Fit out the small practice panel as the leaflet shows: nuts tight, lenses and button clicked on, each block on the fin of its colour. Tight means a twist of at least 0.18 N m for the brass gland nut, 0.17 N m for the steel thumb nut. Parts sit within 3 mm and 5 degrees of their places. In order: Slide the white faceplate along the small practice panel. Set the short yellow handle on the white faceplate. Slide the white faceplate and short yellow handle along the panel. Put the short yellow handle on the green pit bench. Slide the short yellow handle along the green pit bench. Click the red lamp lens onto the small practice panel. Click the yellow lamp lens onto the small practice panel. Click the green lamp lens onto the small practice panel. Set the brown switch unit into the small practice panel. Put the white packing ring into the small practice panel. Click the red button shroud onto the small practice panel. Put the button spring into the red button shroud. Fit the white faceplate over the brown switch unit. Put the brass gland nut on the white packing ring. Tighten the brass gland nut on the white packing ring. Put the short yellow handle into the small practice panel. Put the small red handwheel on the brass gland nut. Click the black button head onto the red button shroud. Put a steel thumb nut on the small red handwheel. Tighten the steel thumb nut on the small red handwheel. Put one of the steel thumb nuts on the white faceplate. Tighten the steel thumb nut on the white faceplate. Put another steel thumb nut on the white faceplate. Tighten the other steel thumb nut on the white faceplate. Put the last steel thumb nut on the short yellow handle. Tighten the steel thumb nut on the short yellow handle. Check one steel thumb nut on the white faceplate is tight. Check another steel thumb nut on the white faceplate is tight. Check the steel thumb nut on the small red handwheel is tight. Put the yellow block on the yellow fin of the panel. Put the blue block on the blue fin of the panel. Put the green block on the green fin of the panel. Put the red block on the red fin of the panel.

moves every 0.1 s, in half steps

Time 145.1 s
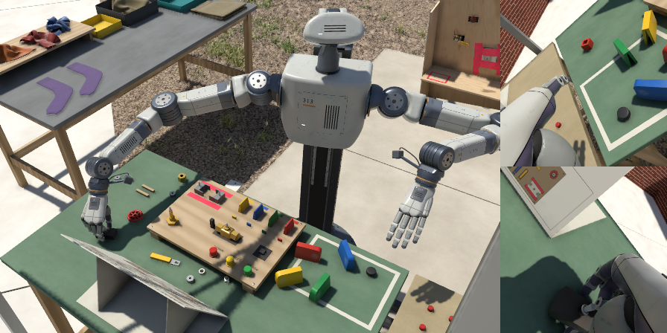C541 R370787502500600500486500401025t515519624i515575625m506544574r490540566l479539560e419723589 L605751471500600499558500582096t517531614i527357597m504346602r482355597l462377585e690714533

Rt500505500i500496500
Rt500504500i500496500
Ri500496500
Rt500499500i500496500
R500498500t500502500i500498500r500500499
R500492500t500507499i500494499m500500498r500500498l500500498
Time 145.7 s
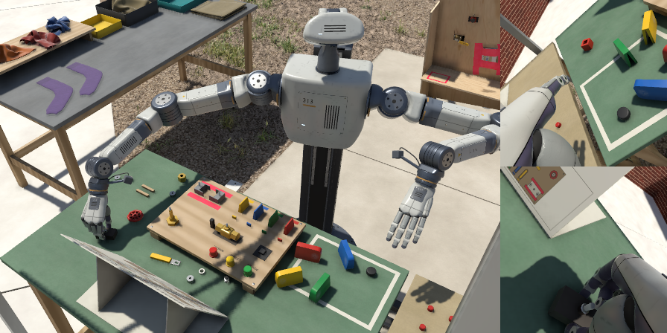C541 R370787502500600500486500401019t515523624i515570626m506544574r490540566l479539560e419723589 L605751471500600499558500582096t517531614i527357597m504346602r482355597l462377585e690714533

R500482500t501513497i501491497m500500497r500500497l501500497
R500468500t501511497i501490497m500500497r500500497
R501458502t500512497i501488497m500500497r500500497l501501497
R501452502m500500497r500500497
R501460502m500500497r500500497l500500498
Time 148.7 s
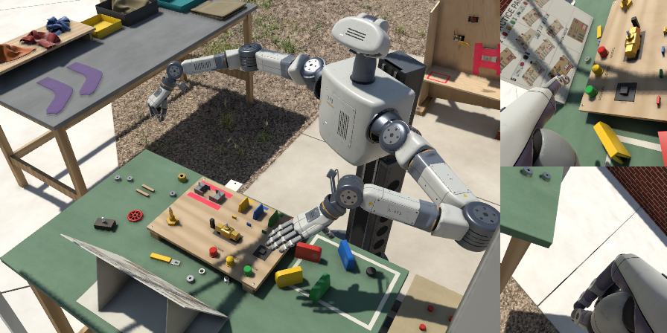C541 R399777657500600499416499446000t515542624i517552626m506544572r490540564l479539558e498719678 L529751458500600500600500510096t517531614i527357597m504346602r482355597l462377585e632715435

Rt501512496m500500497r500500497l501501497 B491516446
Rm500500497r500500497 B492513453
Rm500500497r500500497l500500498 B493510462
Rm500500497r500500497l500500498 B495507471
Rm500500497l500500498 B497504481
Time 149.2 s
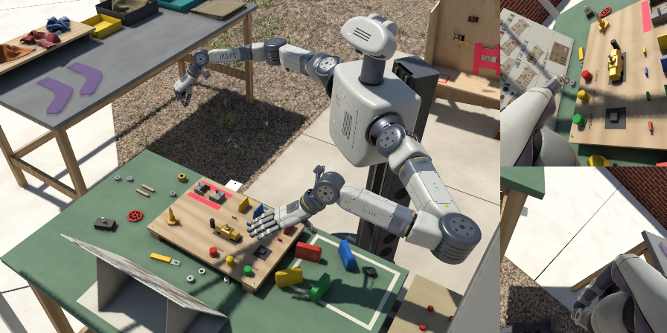C541 R421777682500600499408499460000t515542624i517551625m507544568r490540560l479540554e522719688 L518751466500600500600500494096t517531614i527357597m504346602r482355597l462377585e616714426

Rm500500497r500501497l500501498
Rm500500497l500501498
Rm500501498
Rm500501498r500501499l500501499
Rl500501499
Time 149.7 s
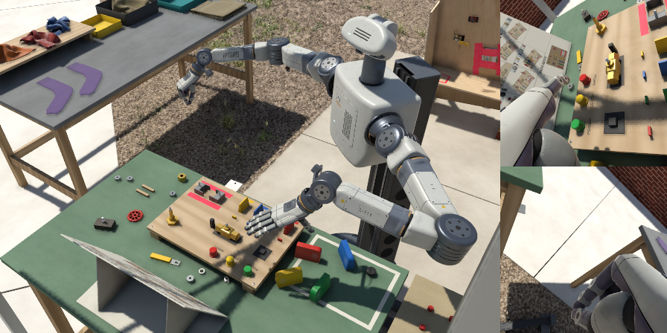C541 R422777685500600500408500461000t515542624i517551625m507545563r490542557l478541551e524719688 L517751467500600500600500493096t517531614i527357597m504346602r482355597l462377585e614714426

Rr500501499
Rr499501499
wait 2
R499484498r500501500
R502464493
R507442470500496500500
R515434444500494500500
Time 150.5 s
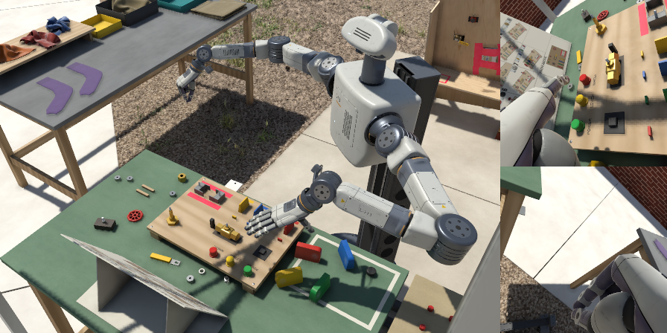C541 R423771683500600500408500461000t515542624i517551625m507545563r490543556l478542551e525717689 L517751467500600500600500493096t517531614i527357597m504346602r482355597l462377585e614714426

R520440417500490500500
R523458405499490498500
R523470392499488498500
R522478390499488498500
R524482389499486498500
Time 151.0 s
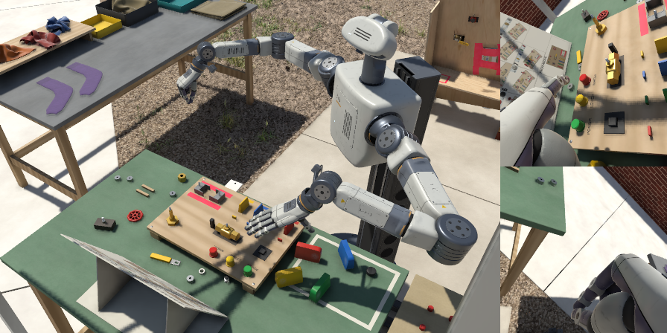C541 R428760659500600500412500453000t515542624i517551625m507545563r490543556l478542551e527714691 L517751467500600500600500493096t517531614i527357597m504346602r482355597l462377585e614714426

R527484389499486498500
R527486389499488498500e486498491
R527488389500488500500
R527490389500488500500
R527492389499486498500
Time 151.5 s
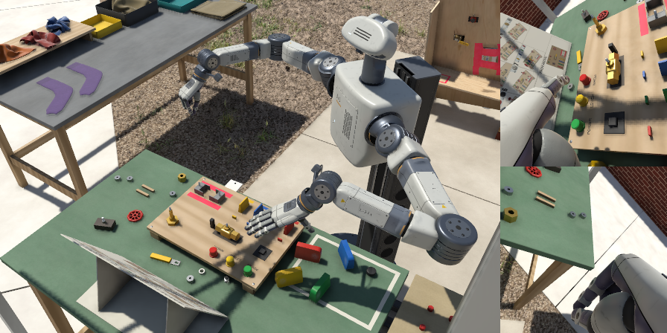C541 R435757631500600500418500443000t515542624i517551625m507545563r490543556l478542551e523715688 L517751467500600500600500493096t517531614i527357597m504346602r482355597l462377585e614714426

R527494389499488498500
R527496389499488498500
R527498389499488498500
R525496391499486498500e458510461
R523498392500486500500e452504453
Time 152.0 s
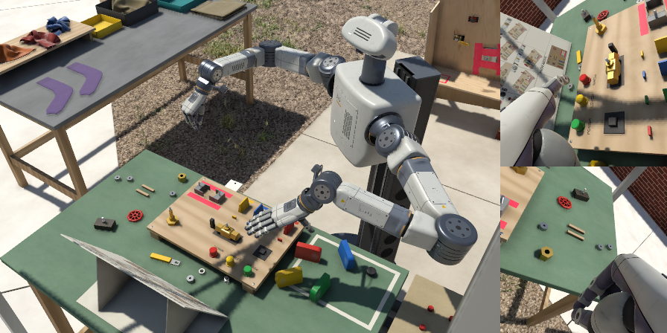C541 R441756604502600499424501435000t515542624i517551625m507545563r490543556l478542551e513718680 L517751467500600500600500493096t517531614i527357597m504346602r482355597l462377585e614714426

R525500391500488500500
R526504392500488500500
R528504391499488498500
R526506392499488498500
R524506389500488500500
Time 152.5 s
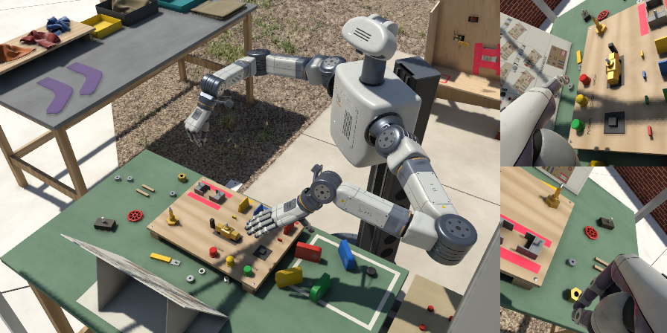C541 R448756577503600499432501427000t515542624i517551625m507545563r490543556l478542551e502721666 L517751467500600500600500493096t517531614i527357597m504346602r482355597l462377585e614715426

R522510390500488500500
R524514389500488500500e461508422
R527518389499488498500
R528522391500488500500
R525536403500488500500
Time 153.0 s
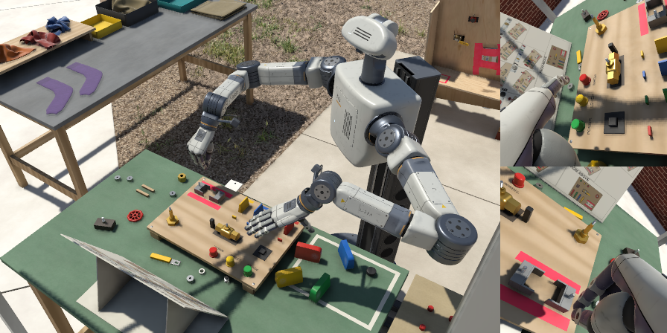C541 R454760550503600500440502420000t515542624i517551625m507545563r490543556l478542551e492724646 L517751467500600500600500493096t517531614i527357597m504346602r482355597l462377585e614714426

R520546420500490500500
R512546453
R505536481
R502520499
hold
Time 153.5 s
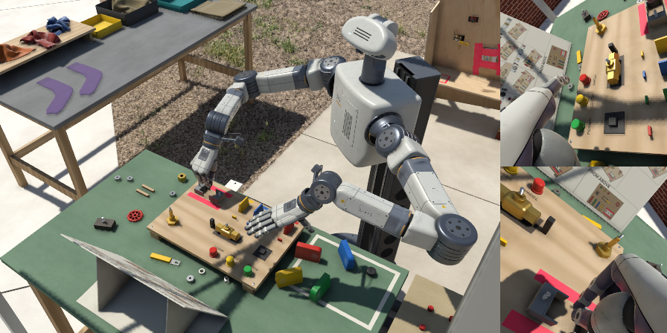C541 R456769538503600500443502418000t515542624i517551625m507545563r490543556l478542551e491729637 L517751467500600500600500493096t517531614i527357597m504346602r482355597l462377585e614714426

hold
hold
R499486498
R500472500
R500452500
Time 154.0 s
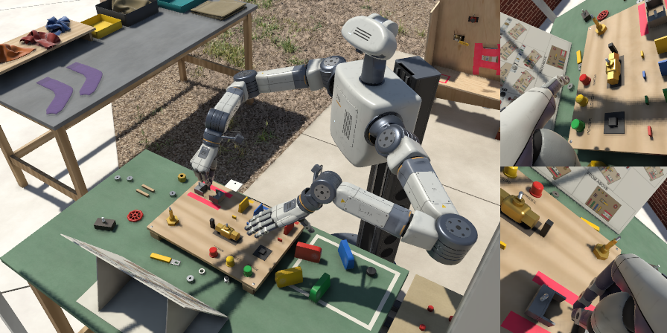C541 R456766538503600500443502418000t515542624i517551625m507545563r490543556l478542551e491728637 L517751467500600500600500493096t517531614i527357597m504346602r482355597l462377585e614714426

R500444500e492468499
R500450500
R500466500
R500484500
hold
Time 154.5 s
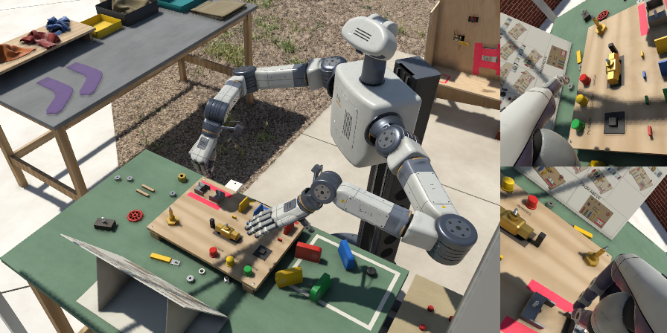C541 R456757538503600500443502418000t515542624i517551625m507545563r490543556l478542551e489723637 L517751467499600500600501493096t517531614i527357597m504346602r482355597l462377585e614714426

R500498500
hold
hold
B502498503
B506493511
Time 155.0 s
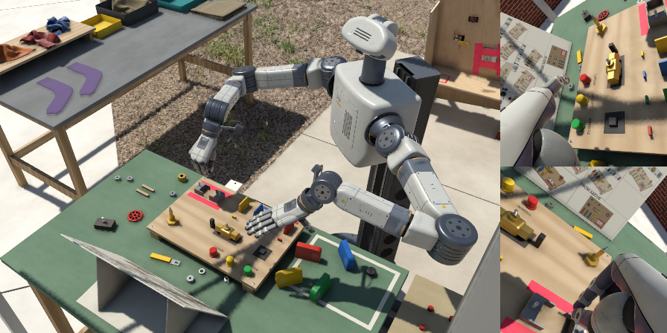C541 R456756538503600500444502417000t515542624i517551625m507545563r490543556l478542551e489723637 L517751467499600500600501493096t517531614i527357597m504346602r482355597l462377585e614714426

B512485522
B519476535
B525468546
B530459557
B533452564
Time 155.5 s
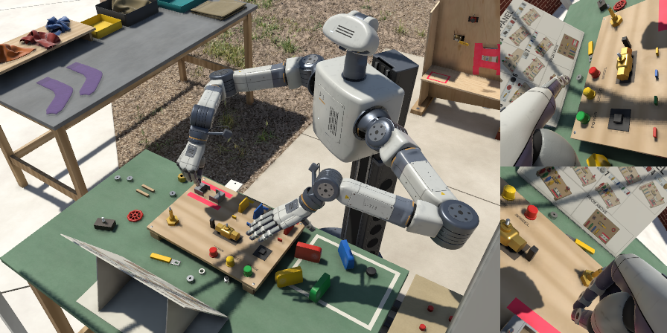C541 R447757527503600501457502410000t515542624i517551625m507545563r490543556l478542551e468723631 L518751466499600500600501508096t517531614i527357597m504346602r482355597l462377585e619714438

B535445571
B534440575
B532436579
B528434579
B523435576
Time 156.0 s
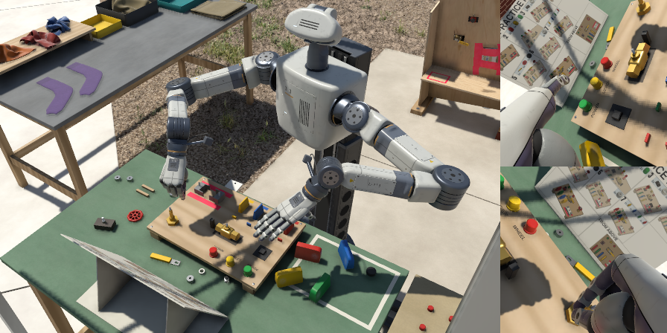C541 R437757511503600502483502402000t515542624i517551625m507545563r490543556l478542551e429723616 L521751472499600500594501535096t517531614i527357597m504346602r482355597l462377585e627714471

B519438572
B514442566
B509447560
B506456551
B504465540
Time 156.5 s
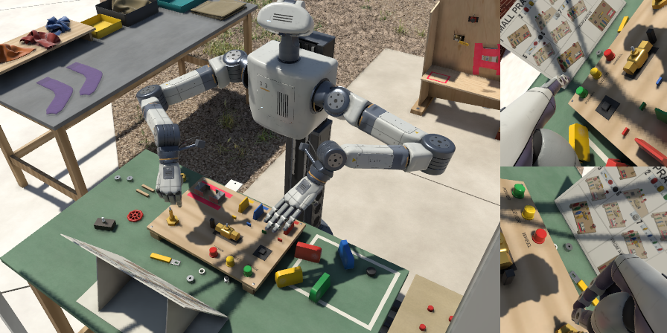C541 R435757504503600502504502400000t515542624i517551625m507545563r490543556l478542551e404723603 L527750483500600499584501554096t517531614i527357597m504346602r482355597l462377585e629714506

B502475529
B500486516
hold
hold
hold
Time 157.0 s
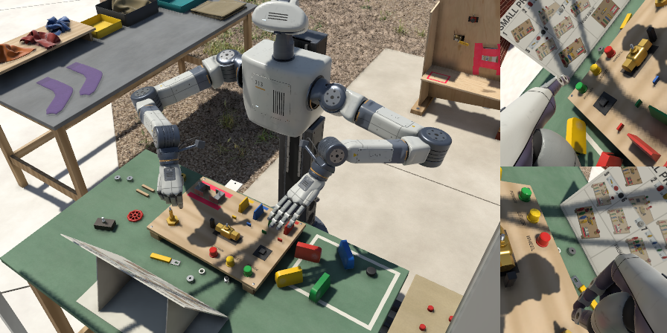C541 R436756502502600502508502400000t515542624i517551625m507545563r490543556l478542551e399723599 L529751485500600499582501558096t517531614i527357597m504346602r482355597l462377585e629714515

hold
hold
hold
hold
hold
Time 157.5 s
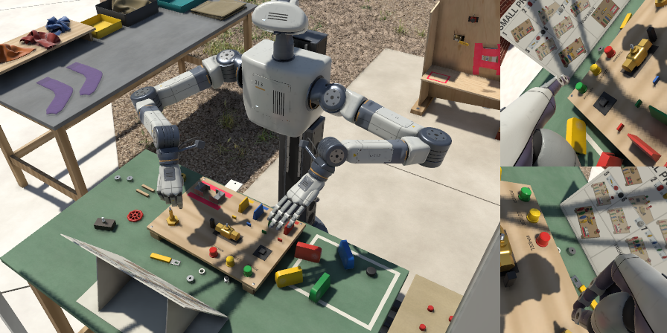C541 R436757502503600502508502400000t515542624i517551625m507545563r490543556l478542551e399723599 L528751485500600499582501558096t517531614i527357597m504346602r482355597l462377585e629714515

hold
hold
R482502503
R460504507500502500500t501504498i500496498m500500502r500499502l500499501
R426510511t500487500i498513501m500499507r500496504l500499503
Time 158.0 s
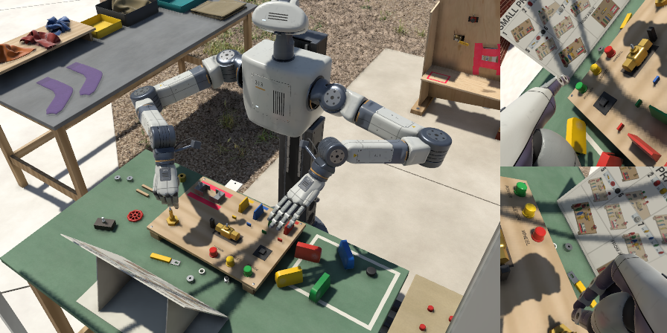C541 R431757503502600502507502400000t515541624i517552625m507545564r490542557l478541551e398723601 L528751485500600500582501558096t517531614i527357597m504346602r482355597l462377585e629714515

R402512514498504501500t500474500i498527500m500500508r500498508l501497506
R386516516498504501500t500474500i498526500m500499508r500499505l501499505
R386516516498504501500t500483500r500500503
R386518516498504501500m500500503r500500502l500500502
R386518516498504501500r500500502e491500527
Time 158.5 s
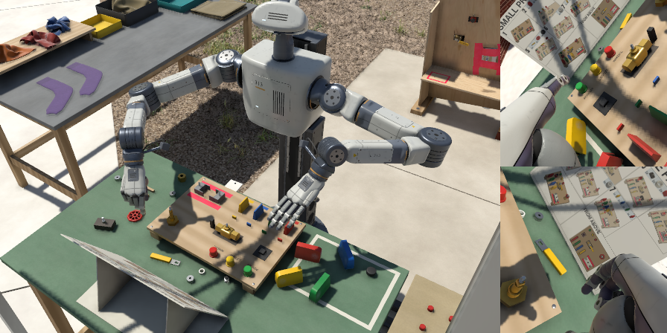C541 R404761507502600501504501400032t515514624i515579625m507544574r490540564l478539558e395724611 L528751485500600500582501558096t517531614i527357597m504346602r482355597l462377585e629714515

R385520517500504503500r500500502l500500502e493496523
R385518517500504503500r500500502
R385522517498504501500l501500501
R389528516498504501500
R398532515498504501500
